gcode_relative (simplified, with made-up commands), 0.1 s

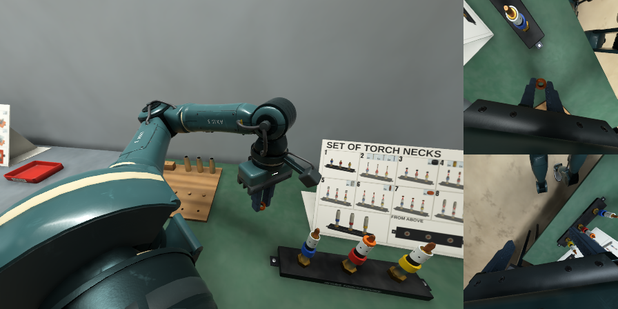R 300 -185 341, 0 0 -100, 0 100 0, 110. L 309 223 188, 0 1 -100, -98 18 0, 20. Base. Head 50 32. Camera 87 69 488, 55 65 -53, 77 -64 0

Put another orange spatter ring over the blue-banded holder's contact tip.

T2 G91 G1 X10.1 Y-20.6 Z4.8 A0.0 B0.0 C0.0 S9.3
